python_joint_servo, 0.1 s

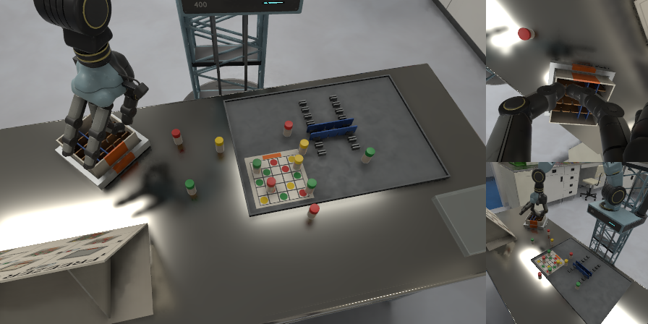R joints 20 21 -4 122 1 32 7, 560 -227 999, 6 -5 -100, 84 -53 8, 0, tips 0 -15 175, 30 124 157, 0 9 176, -30 123 158. Torso joints 530. Camera 1022 30 1583, -51 2 -86, 4 100 0
arm.servo_j([0.350, 0.370, -0.078, 2.137, 0.022, 0.560, 0.122])
arm.gripper.move(0.000)
arm.move_thumb(0.000, -0.015, 0.175)
arm.move_index(0.030, 0.124, 0.157)
arm.move_middle(0.000, 0.009, 0.176)
arm.move_ring(-0.030, 0.123, 0.158)
torso.move(0.530)

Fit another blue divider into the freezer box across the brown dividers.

arm.servo_j([0.267, 0.352, -0.040, 2.179, 0.012, 0.573, 0.151])
arm.gripper.move(0.003)
arm.move_thumb(0.000, -0.016, 0.176)
arm.move_index(0.030, 0.125, 0.157)
arm.move_middle(0.000, 0.012, 0.178)
arm.move_ring(-0.030, 0.125, 0.157)
